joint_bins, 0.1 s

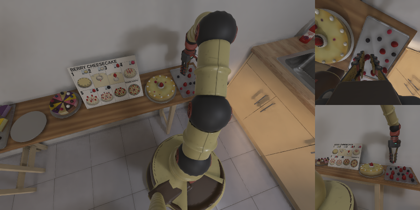R joints 36 25 27 78 0 50 -49, 554 -374 116, 0 0 -100, 24 -97 0, 20. Torso joints 250. Base. Camera 36 154 865, 43 -24 -87, -49 -87 0

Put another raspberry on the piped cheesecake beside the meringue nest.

127 124 129 131 128 127 126 31 128 128 128 128
